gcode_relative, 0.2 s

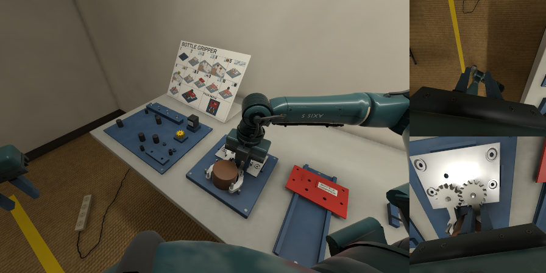R 369 -232 869, 0 0 -100, -75 -66 0, 13. L 399 309 937, 0 0 -100, 36 -93 0, 32. Base. Head -18 42. Camera 109 -26 1278, 71 -23 -67, -31 -95 0

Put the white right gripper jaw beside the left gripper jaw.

T1 G91 G1 X-0.1 Y0.0 Z-1.2 A0.0 B0.0 C0.0 S0.0
